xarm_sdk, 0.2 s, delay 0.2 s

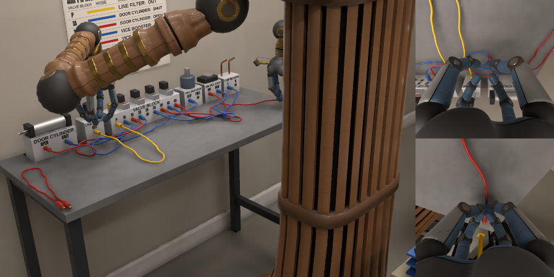R 506 -481 45, 0 0 -100, -29 -96 0, 0, tips 0 -7 178, 12 5 179, 2 12 174, -11 -1 174. L 649 305 149, 5 0 -100, -71 70 -3, 33, tips 0 26 179, 26 0 179, 0 -27 179, -27 0 179. Base. Camera -836 1109 766, 69 -60 -40, -67 -74 -4
right.set_servo_cartesian([505.5, -481.4, 45.5, -179.9, -0.1, -17.1])
right.set_gripper_position(0)
right.move_thumb(0.0, -7.4, 177.7)
right.move_index(12.4, 4.8, 178.7)
right.move_middle(2.0, 12.2, 173.5)
right.move_ring(-11.4, -1.4, 173.8)
left.set_servo_cartesian([649.2, 304.8, 149.2, -178.2, 2.0, -134.6])
left.set_gripper_position(144)
left.move_thumb(0.0, 25.9, 179.1)
left.move_index(26.4, 0.0, 179.0)
left.move_middle(0.0, -26.8, 178.9)
left.move_ring(-26.7, 0.0, 178.9)
base.move(0.0, 0.0, 0.0)

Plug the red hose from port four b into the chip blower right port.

right.set_servo_cartesian([505.4, -481.2, 58.2, -179.9, 0.0, -17.1])
right.move_thumb(0.0, 3.6, 170.7)
right.move_index(-7.7, -0.2, 166.8)
right.move_middle(-0.1, 5.3, 169.7)
right.move_ring(-3.5, -0.3, 168.9)
left.set_servo_cartesian([649.2, 304.9, 148.8, -178.1, 1.9, -134.6])
left.move_thumb(0.0, 25.4, 179.2)
left.move_index(26.3, 0.0, 179.0)
left.move_middle(-0.2, -26.8, 178.8)
left.move_ring(-27.0, 0.2, 179.0)
base.move(0.0, 0.1, 0.0)
